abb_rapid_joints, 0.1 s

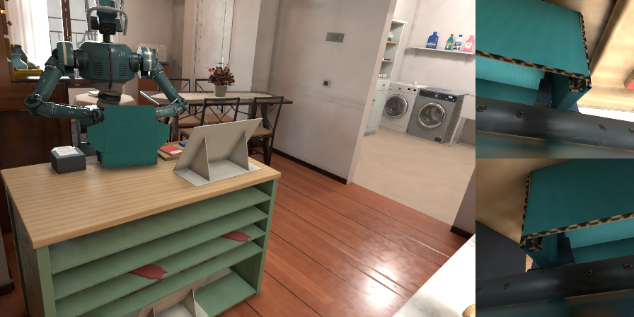R joints 43 29 -70 97 24 -77 66, 504 -110 28, 48 -2 -88, 3 100 -1, 9. L joints 36 30 -59 97 23 -74 54, 513 135 27, 48 -3 -88, 3 100 -1, 9. Torso joints 453. Base. Camera 2098 -286 663, -81 47 -36, 47 88 10
T_ROB_R: MoveAbsJ [43.3,28.8,-70.1,97.1,23.7,-76.9,66.2], vmax, fine, tool0;
T_ROB_R: g_MoveTo 9.3;
T_ROB_L: MoveAbsJ [35.8,30.2,-58.5,97.1,23.4,-74.4,53.9], vmax, fine, tool0;
T_ROB_L: g_MoveTo 9.4;
Set_torso [453.1];
Set_base [0.0,0.0,0.0];

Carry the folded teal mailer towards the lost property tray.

T_ROB_R: MoveAbsJ [43.1,28.4,-70.2,96.4,23.5,-76.5,66.2], vmax, fine, tool0;
T_ROB_R: g_MoveTo 24.3;
T_ROB_L: MoveAbsJ [35.6,30.1,-58.6,96.4,23.3,-73.7,53.7], vmax, fine, tool0;
T_ROB_L: g_MoveTo 24.4;
Set_base [0.1,0.0,0.0];
